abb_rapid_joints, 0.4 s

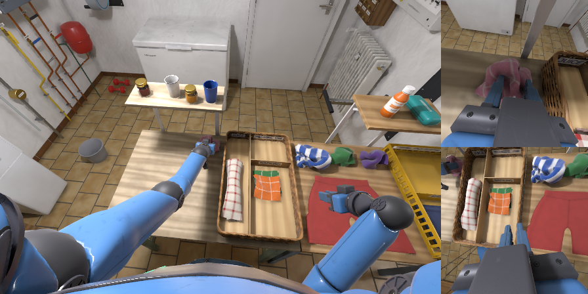R joints 38 -9 138 28 -109 -38, 388 -328 284, 50 18 -85, 27 -96 -5, 13. L joints -8 31 34 -11 -15 13, 734 134 59, 76 -6 -64, -7 -100 0, 44. Torso joints 802. Base. Head 6 54. Camera 103 7 918, 58 6 -81, 10 -99 0
T_ROB_R: MoveAbsJ [37.6,-9.1,138.4,27.9,-108.6,-38.3], vmax, fine, tool0;
T_ROB_R: g_MoveTo 13.1;
T_ROB_L: MoveAbsJ [-8.1,30.9,33.6,-11.3,-14.8,13.4], vmax, fine, tool0;
T_ROB_L: g_MoveTo 44.4;
Set_torso [801.6];
Set_base [0.0,0.0,0.0];
Set_head [5.7,54.2];

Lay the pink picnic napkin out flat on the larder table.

T_ROB_L: MoveAbsJ [-8.1,31.1,33.1,-11.5,-14.6,13.6], vmax, fine, tool0;
T_ROB_L: g_MoveTo 34.4;
Set_base [0.0,-0.1,0.0];
